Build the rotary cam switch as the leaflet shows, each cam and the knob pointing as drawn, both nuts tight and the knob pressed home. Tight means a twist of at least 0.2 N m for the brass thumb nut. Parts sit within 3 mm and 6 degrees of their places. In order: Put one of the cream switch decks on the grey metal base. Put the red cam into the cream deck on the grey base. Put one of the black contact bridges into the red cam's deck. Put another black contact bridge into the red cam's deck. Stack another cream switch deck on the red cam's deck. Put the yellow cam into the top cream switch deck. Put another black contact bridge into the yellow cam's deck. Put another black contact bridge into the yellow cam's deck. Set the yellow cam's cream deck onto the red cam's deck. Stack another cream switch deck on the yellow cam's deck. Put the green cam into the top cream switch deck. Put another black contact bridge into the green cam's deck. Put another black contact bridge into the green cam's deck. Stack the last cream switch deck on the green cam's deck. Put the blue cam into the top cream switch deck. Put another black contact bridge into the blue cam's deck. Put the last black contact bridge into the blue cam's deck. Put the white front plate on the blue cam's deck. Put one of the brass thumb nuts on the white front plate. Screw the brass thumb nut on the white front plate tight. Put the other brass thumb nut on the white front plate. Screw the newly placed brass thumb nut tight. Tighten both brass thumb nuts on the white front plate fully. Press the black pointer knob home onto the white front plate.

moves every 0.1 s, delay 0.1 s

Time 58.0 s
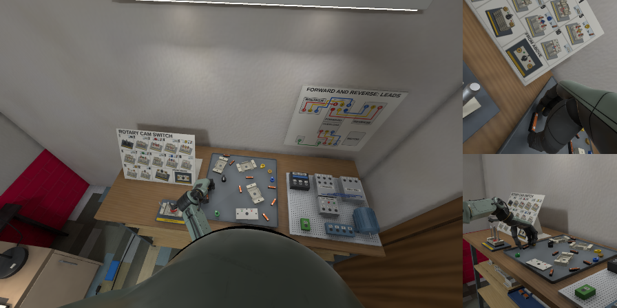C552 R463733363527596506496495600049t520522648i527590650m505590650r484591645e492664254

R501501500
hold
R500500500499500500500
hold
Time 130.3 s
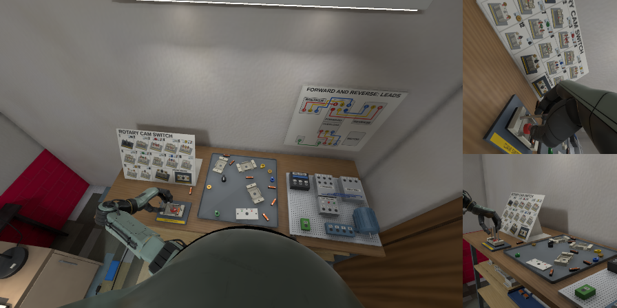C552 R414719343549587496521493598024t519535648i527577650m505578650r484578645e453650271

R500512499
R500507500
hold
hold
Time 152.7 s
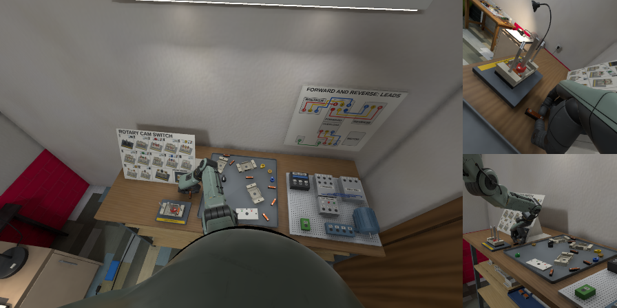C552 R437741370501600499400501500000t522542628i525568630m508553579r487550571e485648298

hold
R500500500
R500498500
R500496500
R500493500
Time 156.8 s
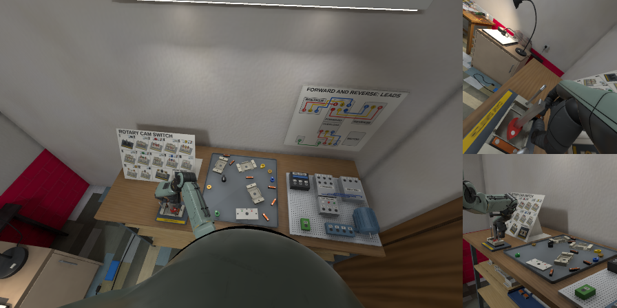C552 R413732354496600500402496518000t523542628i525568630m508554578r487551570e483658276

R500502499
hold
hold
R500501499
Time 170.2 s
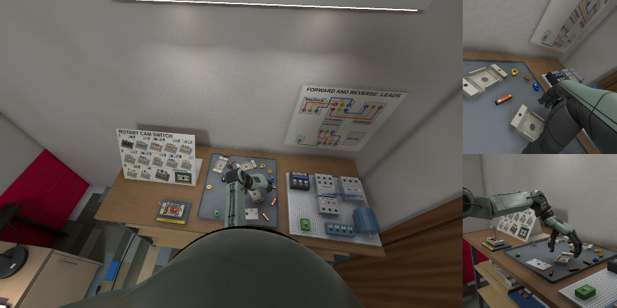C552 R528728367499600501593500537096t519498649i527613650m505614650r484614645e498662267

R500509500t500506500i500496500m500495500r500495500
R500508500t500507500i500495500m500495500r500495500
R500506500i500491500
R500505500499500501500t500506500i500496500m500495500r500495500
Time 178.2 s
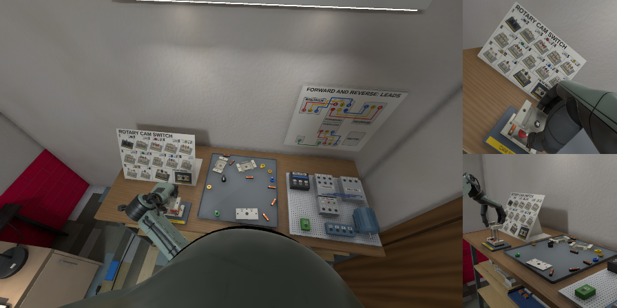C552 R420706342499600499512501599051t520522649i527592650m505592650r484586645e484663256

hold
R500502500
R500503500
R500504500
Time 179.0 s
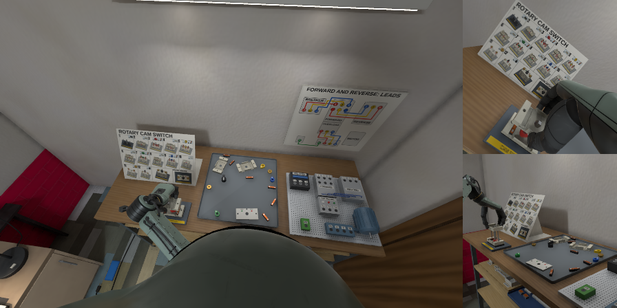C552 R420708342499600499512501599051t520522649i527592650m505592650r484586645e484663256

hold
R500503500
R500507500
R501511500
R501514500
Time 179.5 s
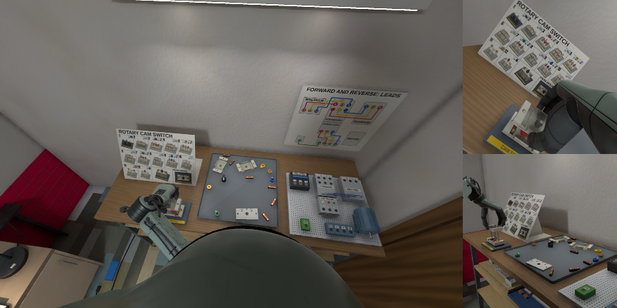C552 R420710342499600499512501599051t519522649i527592650m505592650r484586645e484663256

R500516500t500515498r500498500
R500516500
R500515499
R501514499
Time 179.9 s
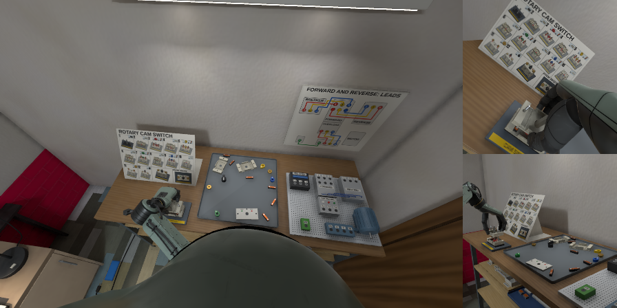C552 R420718342499600499512501599051t519521649i527592650m505592650r484585645e485663255

R500512500
R500510500r500501500
R500507500
R500505500
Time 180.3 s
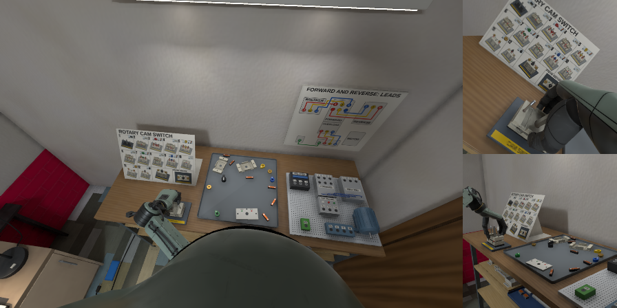C552 R420723342499600499512501599051t519522649i527592650m505592650r484585645e485663255

R501504500
R501503500
R500502499
hold
hold
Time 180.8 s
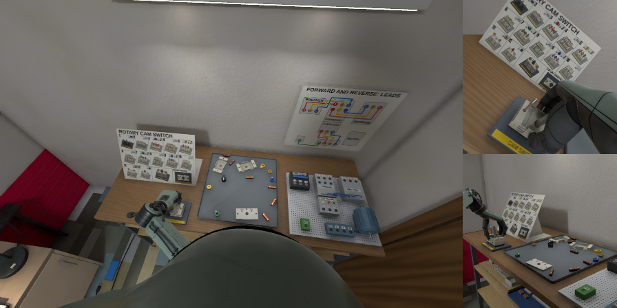C552 R420724342499600499512501599051t519522649i527592650m505592650r484585645e485663255

R500501500t500511498i500494499m500495499r500499500
Rt500504500i500498500m500498500r500499500
R500500500t500499500i500501500m500501500r500501500
hold
Rt500499500i500501500m500501500r500502500
R500499500i500501500m500501500r500502500
R502495499t500497500i500503500m500503500r500504500
R505491499t500492500i500506500m500506500r500509500
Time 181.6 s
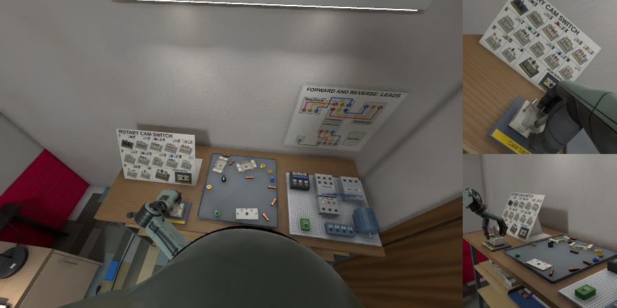C552 R420724342499600499512501599056t519519649i527594650m505594650r484587646e485663255

R509486499t500491500i500509500m500508500r500514500
R513483498i500506500r500512500
R521483498m500503500
R530485497
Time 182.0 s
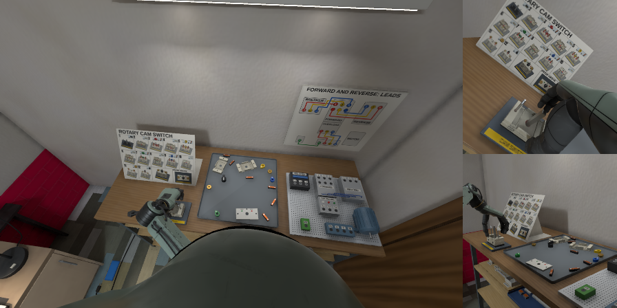C552 R425717341499600499511501599072t519511649i527602650m505602650r484601646e488663253

R537486496
R541486496t501501500i500499500m500499500r500499500
R541486500
R539488507500499500500t500502500m500498500
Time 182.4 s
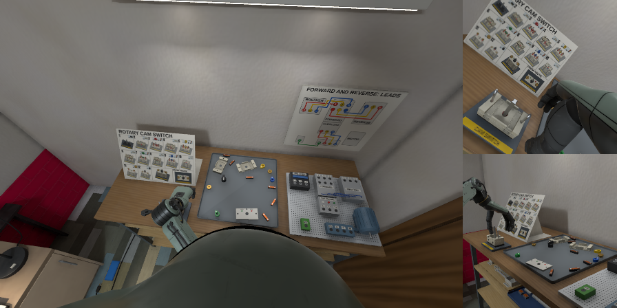C552 R441711340499600499511501599072t519511649i527602650m505602650r484602646e496664245

R537491517500497499500r500498500
R536493525500496499500t500506500i500497500m500498499r500496500
R535493528500496499500t500502500m500497500r500497500
R535493529501497500500t500504500i500495500m500495500r500496500
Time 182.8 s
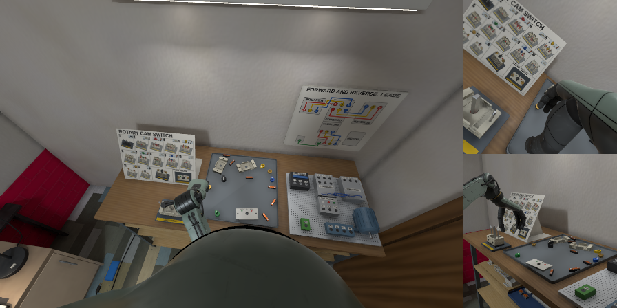C552 R460706350499600499506502600065t520515649i527599650m505599650r484598646e498664243

R535494529501497500500t500500499i500499500m500499500r500497500
R535494529501496499500t500505500i500498500m500499500r500495500
R535494529501496499500t499500500m500498500r500499500
R535494529501496499500t500503500i500495500m500495500r500497500
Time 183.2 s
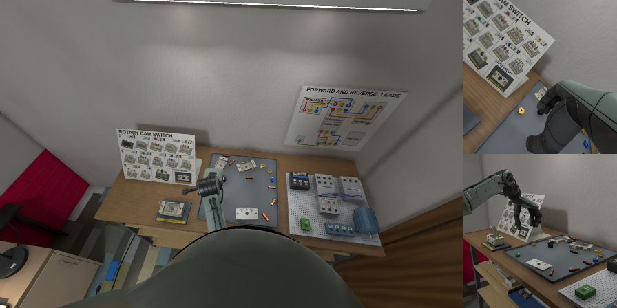C552 R475704363498600499500501600060t519517649i527597650m505596650r484594646e496664250

R534494529501496500500t500504500i500495500m500495500r500497500
R534494529500497500500i500495500m500495500r500495500
R535494529500497499500t500504500i500495500m500496500r500496500
R534494529501496499500t500504500i500495500m500495500r500496500
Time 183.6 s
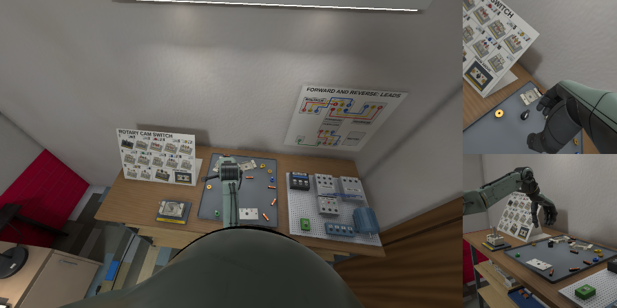C552 R489701374498600499494501600051t520521649i527591650m505591650r484591646e497663259

R534494529501496500500t500504500i500495500r500497500
R535494528500496500500t500504500i500496500m500497500r500497500
R536495527500497499500t499500500i500499500m500499500
R537497527501498499500t500504499i500497499m500498499
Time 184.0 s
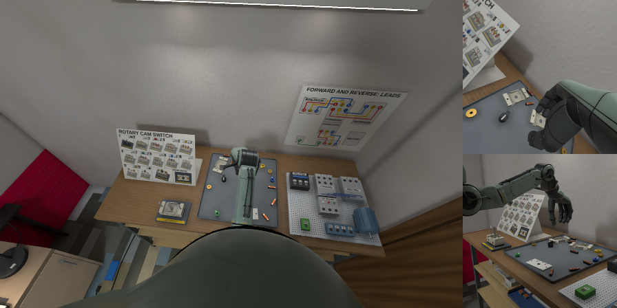C552 R504699387498600499488501599042t520525649i527586650m505586650r484587646e501660272

R538498526501498500500t500501500i500499500m500499500
R538499525t500502500i500498500
R538499525501499500500t500506500i500496500m500498500
R538500525t500501500i500501500m499500500
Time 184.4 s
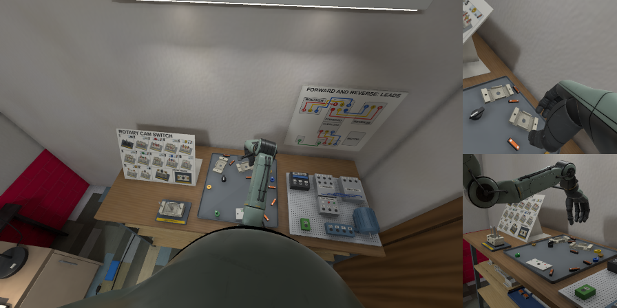C552 R521698398498600499485501599039t519527648i527584650m505585650r484586646e508655285

R536500523500499499500m500501500
R532500520500498499500m500501500
R527499517
R521499513t500499500
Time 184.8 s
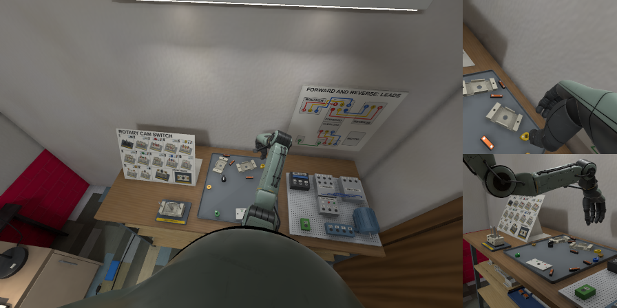C552 R536699408498600499482501598038t519528648i527585650m505585650r484586646e516647297

R515499509
R509499506501500500500
R504499503
hold
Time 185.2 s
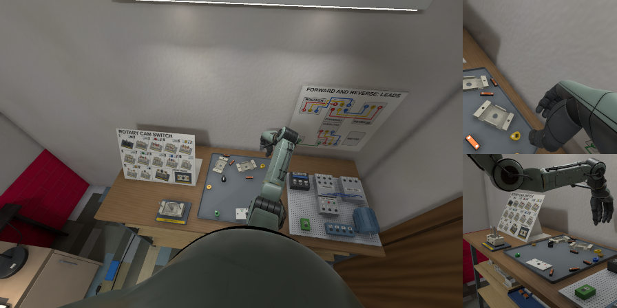C552 R542698412498600499482500598039t519527648i527585650m505585650r484586646e521643303

hold
hold
R500502500
R500507500e500506500
R500514500e500515500
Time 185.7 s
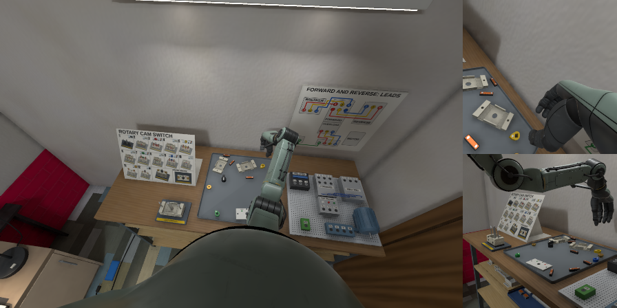C552 R542699412499600500482500598039t519527648i527585650m505585650r484586646e521643303

R500520500e500520500
R500525500e500520500
R500523500e500519500
R500520500e500519500
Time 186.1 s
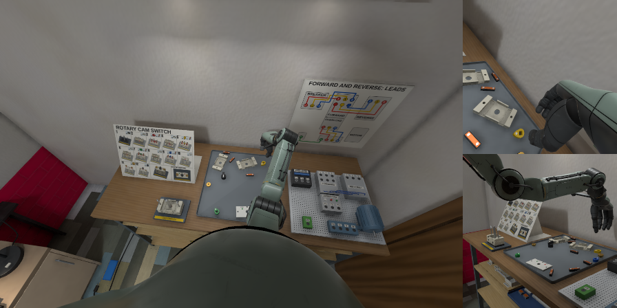C552 R542700412498600499482500598039t519527648i527585650m505585650r484586646e521642302

R500518500e500520500
R500520500e500520500
R500520500e500520500
R500520500e500520500
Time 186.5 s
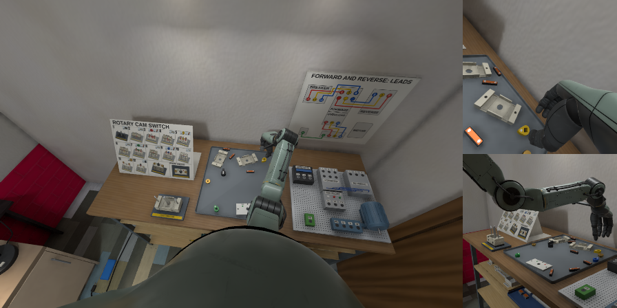C552 R542700412498600500482500598039t519527648i527585650m505585650r484586646e521642303

R500520500e500520500
R500520499e500520500
R500516500e500520500
R500511500e500519500
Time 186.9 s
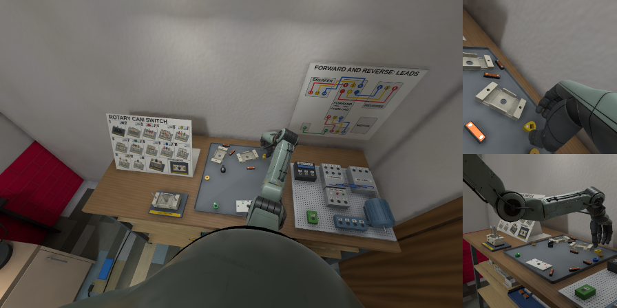C552 R542700412498600500482500598039t519527648i527585650m505585650r484586646e521642302

R500505500
hold
hold
hold
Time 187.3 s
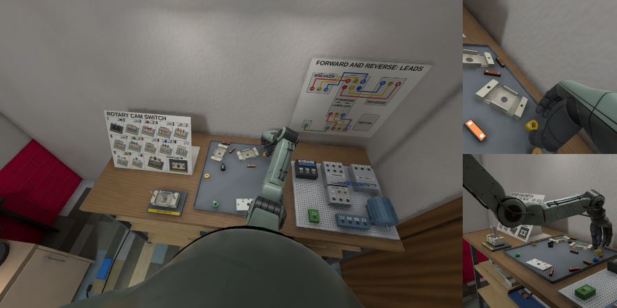C552 R542698412499600500482500598039t519527648i527585650m505585650r484586646e521643302

hold
R500503500
R500505500r500499500
R500507500
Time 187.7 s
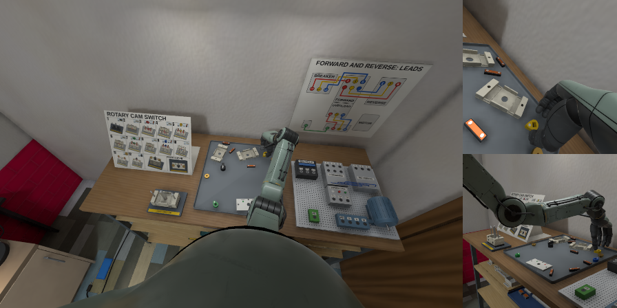C552 R542700412498600500482500598039t519527648i527585650m505585650r484586646e521643302

R500508500t500501500i500498500m500498500r500498500
R500508499500499499500t500502500m500499500
R500507499t501506499i500497499m500498499r500498500
R499506500500500500500t500502500i500499500m500499500
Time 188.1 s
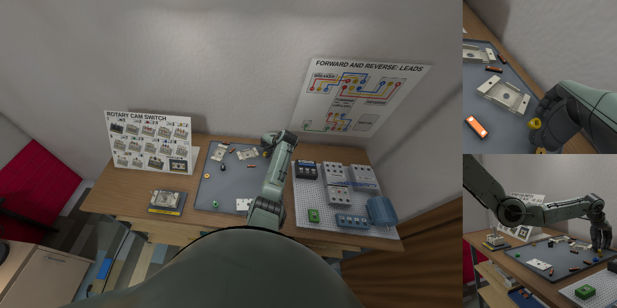C552 R543702412499600500481500598036t519528648i527584650m505584650r484584646e521643302

R499505500t500501500i500499500r500498500
R500503500t500498501i500501501
R500502500t500500501
Rt500505500i500498500m500499500
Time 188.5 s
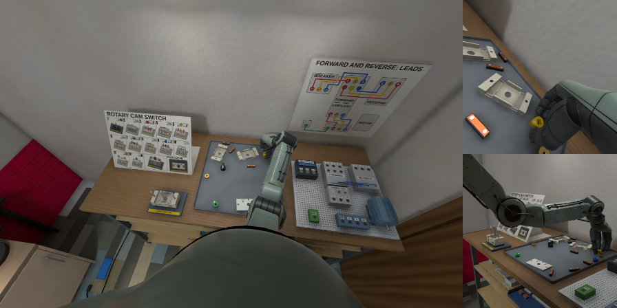C552 R542704412499600499482500598034t520530649i527583650m505583650r484582646e521643303

Rt501509498i500495499m500497499
Rt501510498i500494499m500496500r500494500
Ri500495499
Rm500498500
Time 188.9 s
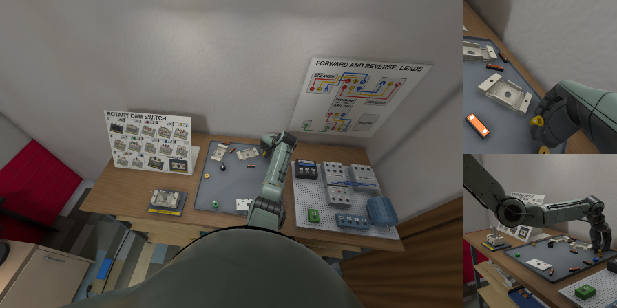C552 R542704412499600500482500598022t521538647i527578649m505580649r484579646e521643303

Rt500503500i500497500m500498500r500497500
Rt499501500
Rt499499500i501500500r500498500
Rm500498500r500497500
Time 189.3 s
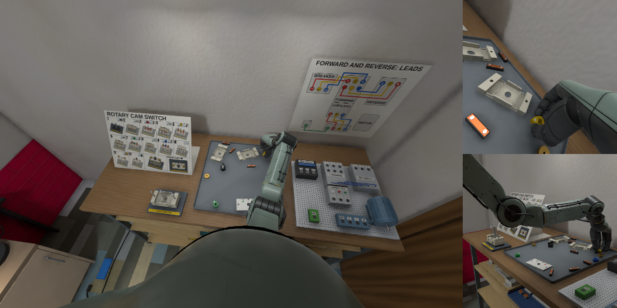C552 R542704412499600500482500598019t520540647i527576649m505579650r484575646e521643303

hold
Ri500499500
hold
hold
R500496500
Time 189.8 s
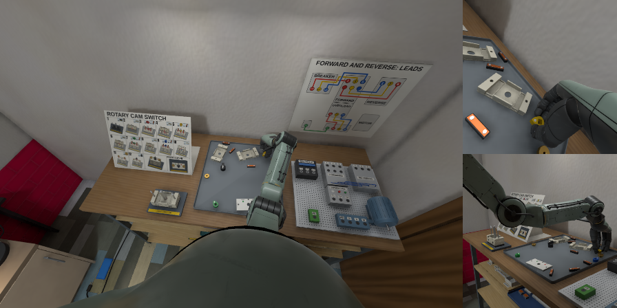C552 R542704412499600500482500598019t520538647i528575649m505577650r484572646e521643303

R500492500
R500490500
R499490499
R498490499
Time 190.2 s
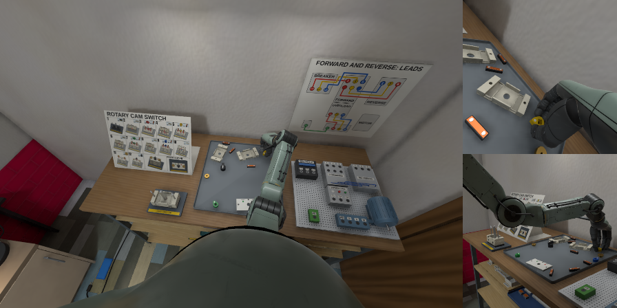C552 R542702412499600500482500598019t520538647i528575649m505577650r484572646e521643302

R496492498500499500500
R491493495500498500500
R485493492500496500500
R478492488500494500500
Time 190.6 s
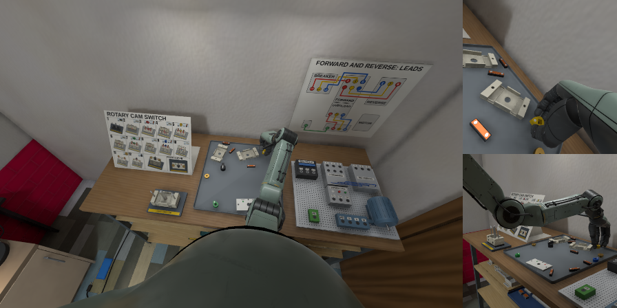C552 R540698411499600500480500598019t520538647i528575649m505577650r484572646e519644301

R472493484499493500500t500501500
R467492480499492500500t500502500
R462490477500491501500t500503500i499499500
R459489476500491501500t500504500
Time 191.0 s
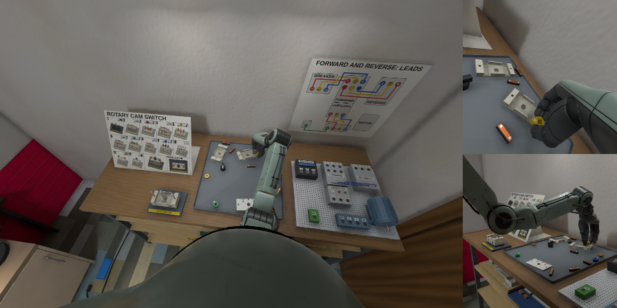C552 R528694404500600500470500595019t520538647i528575649m505577650r484572646e514649295

R458489476499490500500t500504499i500498500m500498499
R458489475499490500500t500504499
R458489475499490501500i500497499
R458489475499490501500t500505499i500496499m500496499r500499500
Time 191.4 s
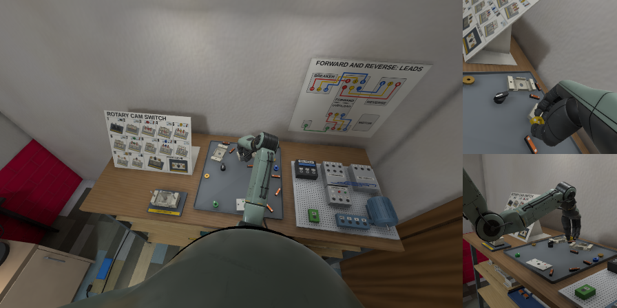C552 R510689393500600500457500590017t520540648i527575650m505577650r484572646e508655286

R457489475499490501500
R457489475499490501500
R457489476499490501500t500506498
R457489477499490501500r499499500
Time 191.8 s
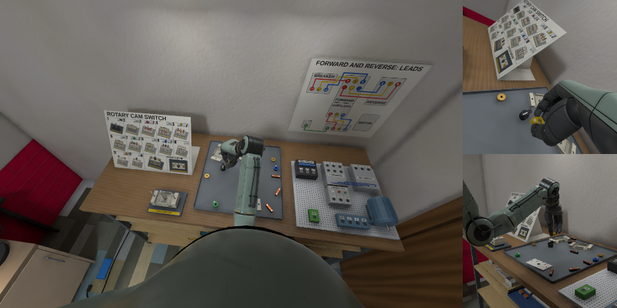C552 R489684381500600500442500582016t520540648i528573649m505576650r484571646e501659278

R457489476499490501500
R457488476499490501500
R458488475499490500500
R458488475499490500500
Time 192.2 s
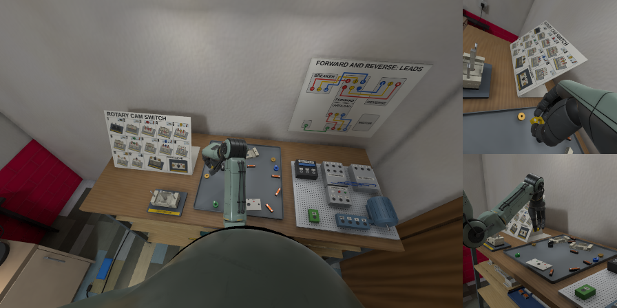C552 R472679371500600499432500573016t520540647i528573649m505576650r483571646e497660274

R459489476499490501500
R460490478500490501500
R463490479500491501500
R467492481499493501500
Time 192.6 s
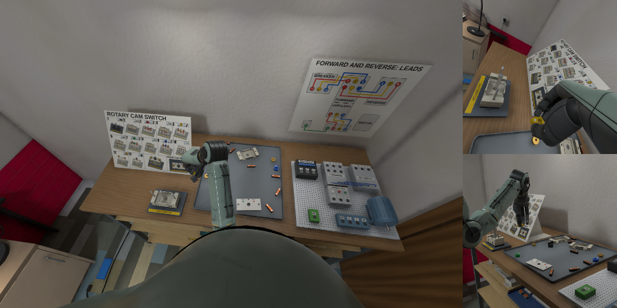C552 R451674359500600500421501561016t520540647i528573649m505576650r483571646e492660271

R471495483499494501500
R474498485499494501500
R476500486500495501500
R476501486500495501500
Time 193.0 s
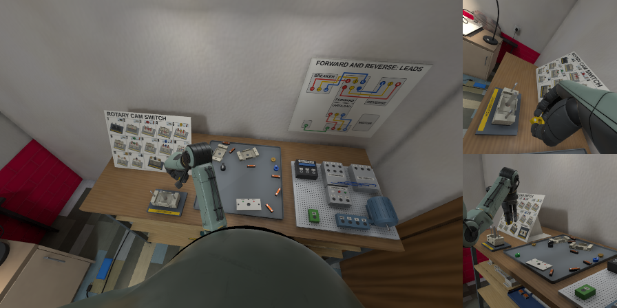C552 R440672353500600499416501554016t520540647i528573649m505576650r483571646e489660271

R476502486500495501500
R477502486500496500500
R478502487499496500500
R481501489499496501500
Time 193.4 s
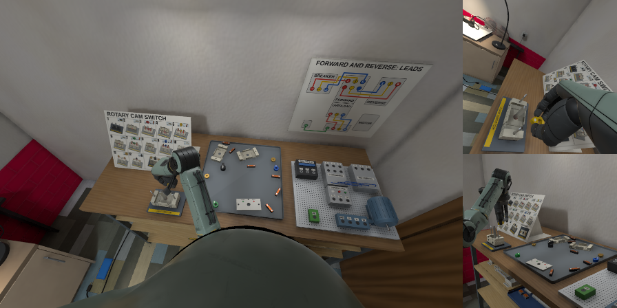C552 R429673346500600499412501548016t520540647i528573649m505576650r483571646e487661269

R485501492500497501500
R490503494
R493504495
R494504496t499506499
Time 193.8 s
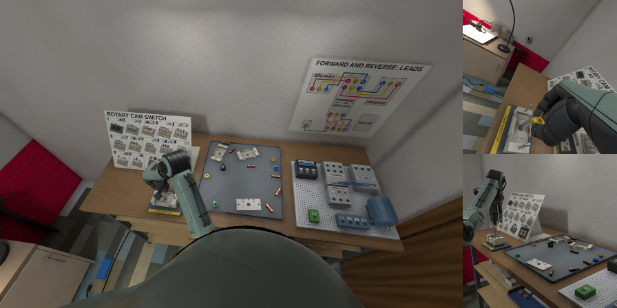C552 R422674342500600499410500544016t520540647i528573649m505576650r483571646e485661268

R495504497
hold
R500501500
hold
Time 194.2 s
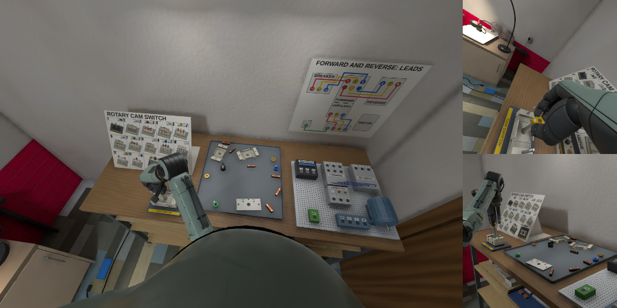C552 R420675341500600499410500544016t520540648i528573649m505576650r483571646e485661267

hold
R500500499500496500500
R500501498500492500500
R500501499500494500500
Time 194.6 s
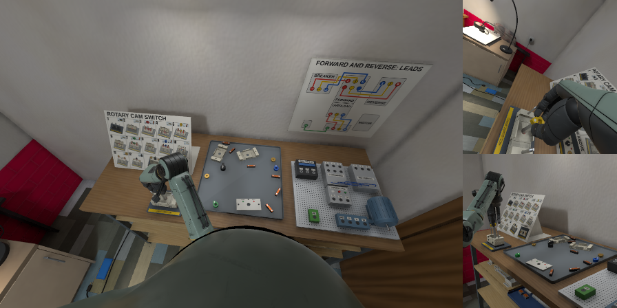C552 R420675341500600499408500540016t520540648i528573649m505576650r483571646e485661267

R500501500
R499502500
hold
R500502500
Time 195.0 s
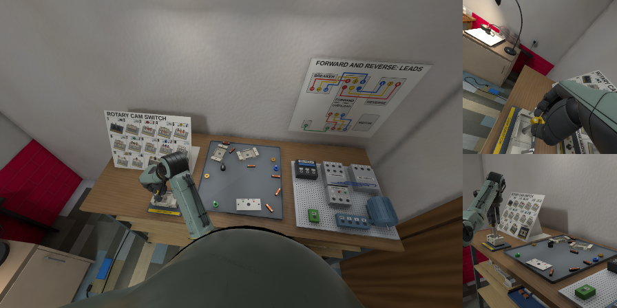C552 R420676341500600499407500537016t520540648i528573649m505576650r483571646e485661268

R500503500
R500503500
R500503500
R500503500
